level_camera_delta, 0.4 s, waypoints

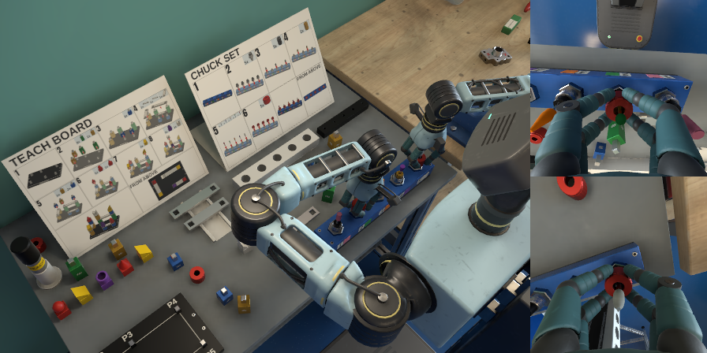R 411 1033 786, 0 100 0, 93 0 36, 12, tips 19 -14 130, 19 14 130, -19 15 130, -19 -15 130. L 237 1032 638, 0 100 0, -74 0 -68, 8, tips 20 12 129, 19 -12 129, -19 -14 130, -19 15 130. Base. Camera 1119, 0 82 57, 100 0 0

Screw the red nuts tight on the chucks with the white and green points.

R500500499500426500508t500496500i500504500m500504500r500496500 L499500499500425500506t500503500i500496500m500496500r500503500 B500500500
